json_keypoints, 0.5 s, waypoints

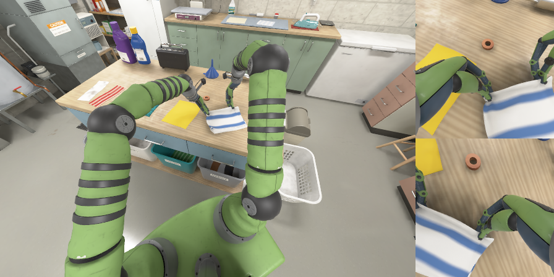R 581 -480 30, -57 14 -81, 81 -11 -58, 0, tips 15 32 146, 26 41 144, 7 45 144. L 602 -313 32, -44 -39 -81, -89 12 43, 0, tips 15 -32 147, 25 -42 144, 5 -43 144. Camera 40 -36 608, 54 -27 -80, -45 -89 0
{"right": {"points": [649.7, -496.1, 127.7, 573.3, -478.6, 36.3, 589.4, -480.7, 24.6], "thumb": [14.6, 31.9, 146.0], "index": [26.5, 40.7, 143.5], "middle": [6.8, 45.2, 144.3]}, "left": {"points": [655.3, -266.2, 129.2, 593.2, -311.7, 36.6, 611.0, -314.1, 28.0], "thumb": [15.1, -32.2, 146.6], "index": [25.2, -42.3, 143.6], "middle": [5.2, -43.0, 143.5]}}

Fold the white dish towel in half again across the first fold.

{"right": {"points": [649.5, -497.5, 127.2, 572.8, -480.1, 36.0, 589.3, -482.3, 24.0], "thumb": [16.4, 59.8, 142.0], "index": [18.6, 26.8, 135.7], "middle": [5.6, 34.6, 138.8]}, "left": {"points": [656.4, -265.4, 129.3, 594.2, -311.0, 36.8, 612.1, -313.5, 28.2], "thumb": [16.7, -59.6, 142.8], "index": [18.9, -29.0, 136.4], "middle": [5.4, -34.4, 139.1]}}
